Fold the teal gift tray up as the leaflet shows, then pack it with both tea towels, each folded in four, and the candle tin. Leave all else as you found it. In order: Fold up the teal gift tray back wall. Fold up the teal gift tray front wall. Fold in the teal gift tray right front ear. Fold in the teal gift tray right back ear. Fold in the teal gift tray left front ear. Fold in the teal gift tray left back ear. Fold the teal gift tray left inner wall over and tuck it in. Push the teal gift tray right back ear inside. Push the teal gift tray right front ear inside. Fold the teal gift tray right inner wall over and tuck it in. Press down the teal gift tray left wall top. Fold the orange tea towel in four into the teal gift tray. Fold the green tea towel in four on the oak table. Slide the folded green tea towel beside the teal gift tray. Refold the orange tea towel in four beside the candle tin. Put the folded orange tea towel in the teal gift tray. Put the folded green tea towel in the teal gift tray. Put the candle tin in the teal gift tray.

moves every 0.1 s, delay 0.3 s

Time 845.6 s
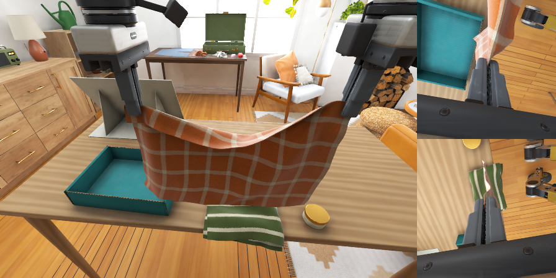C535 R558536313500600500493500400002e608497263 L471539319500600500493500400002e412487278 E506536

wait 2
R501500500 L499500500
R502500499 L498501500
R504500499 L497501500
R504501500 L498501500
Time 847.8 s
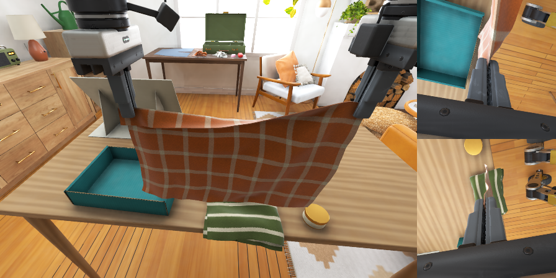C535 R563537313500600500493500400002e610498260 L468540319500600500493500400002e410488277 E506536

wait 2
E488509
E463527
E435549
E418561
E423558
E448539
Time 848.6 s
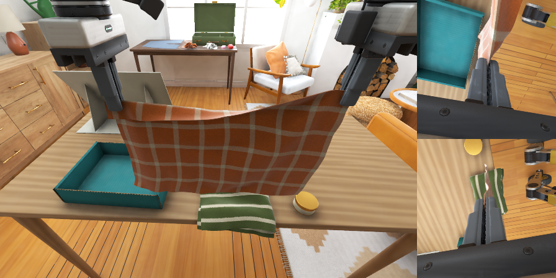C539 R556535318500600500501500400002e607496270 L461539317500600500501500400002e406487269 E501539

hold
hold
hold
hold
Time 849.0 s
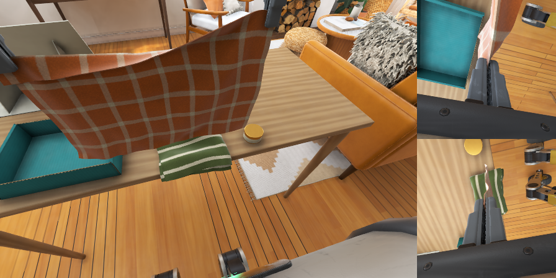C552 R526530332500600500531500405002e589491301 L436533302500600500531500405002e398482241 E484552

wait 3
B500500497
B500500491
B500500483
B500500476
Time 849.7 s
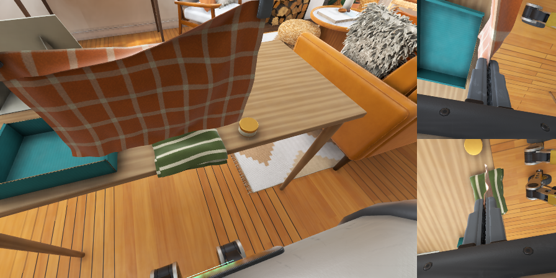C553 R524530332500600500532500405002e588491303 L434533301500600500532500405002e397481239 E483553

R501500500 B500500470
B500500464
B500500457
B500500451
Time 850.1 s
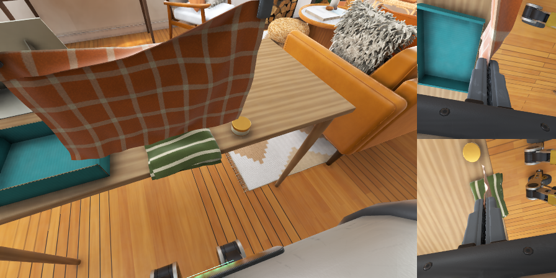C553 R524530332500600500532500405002e587491303 L434533301500600500532500405002e397481238 E483553

R501500500 L501500501 B500500446
B500500441
B500500436
B500500432
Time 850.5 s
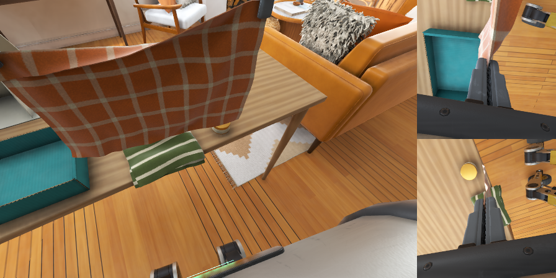C553 R524530332500600500532500405002e586491304 L434533301500600500532500405002e397481237 E483553

L500500500500501500500 B500500428
R500500500500501500500 B500500425
B500500422
R501500499 B500500419
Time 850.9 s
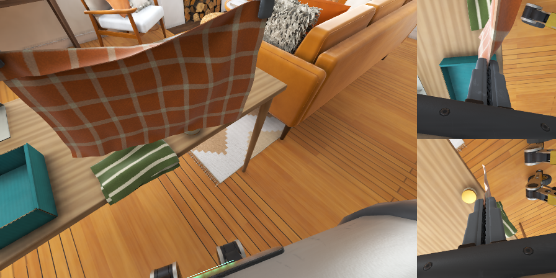C553 R525530332500600500533500405002e586491305 L435533302500600500532500405002e397481237 E483553

B500500417
B500500416
B500500416
B500500416
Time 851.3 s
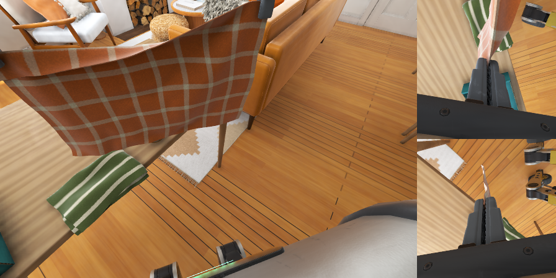C553 R525530332500600500532500405002e586491305 L435533302500600500532500405002e397481236 E483553

B500500417
B500500417
B500500419
B500500421
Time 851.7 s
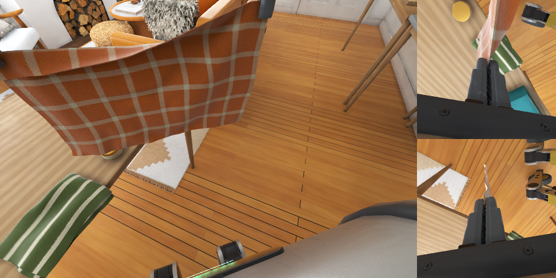C553 R525530332500600500532500405002e586491305 L435533302500600500532500405002e397481236 E483553

B500500424
B500500427
B500500431
B500500435
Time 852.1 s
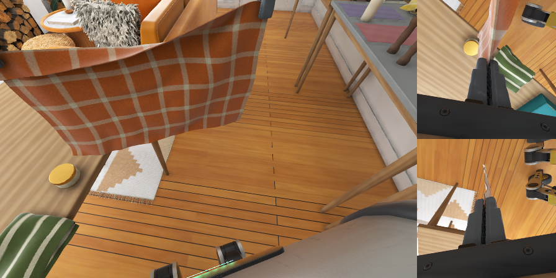C553 R525530332500600500532500405002e586491305 L435533302500600500532500405002e397481237 E483553

R499500500 B500500440
B500500445
B500500451
B500500456
